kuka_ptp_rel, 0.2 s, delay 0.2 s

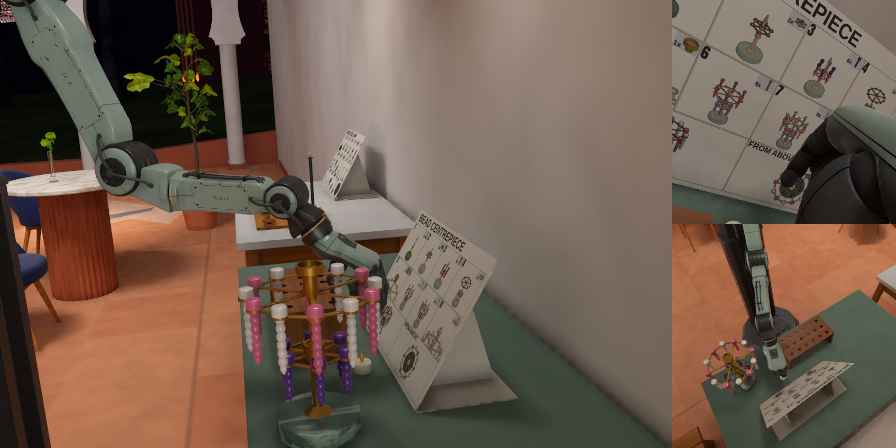R joints 27 18 69 6 -49 -9, 649 -250 135, 2 0 -100, 94 -34 2, 33, tips 19 20 149, 19 92 150, 8 53 89, -13 48 80. Torso joints 819. Camera 400 -1418 594, 17 96 -23, 98 -19 -5

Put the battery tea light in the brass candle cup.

PTP_REL {A1 -0.05, A2 0.37, A3 -1.59, A4 0.10, A5 1.21, A6 -0.13}
GRIP(33.2)
